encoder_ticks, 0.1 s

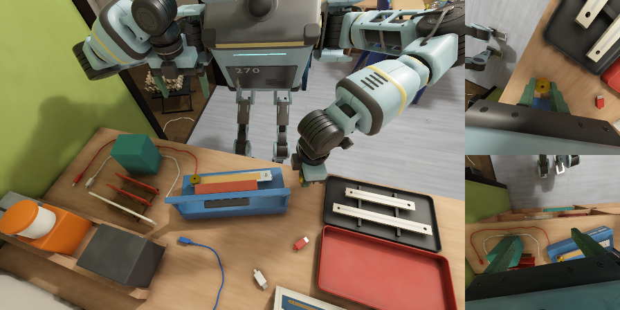R joints 135 42 -64 117 -63 115 -97, 389 -189 235, 0 0 -100, 0 100 0, 110. L joints 149 28 -122 97 -67 70 158, 532 155 49, 0 0 -100, 99 17 0, 27. Torso joints 345. Camera 841 56 624, -54 -17 -82, -14 98 -11
3583,2529,1317,3378,1329,3358,944,110,3739,2371,656,3154,1281,2847,3843,27,345

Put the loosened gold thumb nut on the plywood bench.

3583,2529,1317,3378,1329,3358,945,110,3720,2368,648,3157,1263,2826,3851,17,345
